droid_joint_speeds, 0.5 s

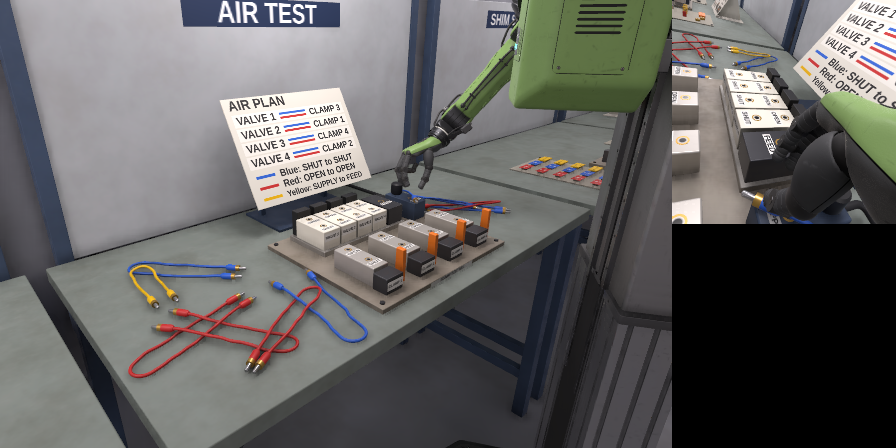R joints -53 80 88 33 74, 304 -422 969, 4 36 -93, 92 35 18, 27, tips 15 25 124, 23 67 125, 6 68 125, -10 40 66. Torso joints 872. Base. Camera 217 802 1361, 22 -89 -39, -97 -25 0

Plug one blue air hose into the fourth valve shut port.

[-0.03, 0.02, 0.02, -0.07, 0.03, 0.75, 0.000, 0.006, 0.002, 0.000, -0.002, -0.001, 0.000, -0.003, -0.001, 0.000, 0.001, 0.000, 0.000, 0.000, 0.000, 0.000]
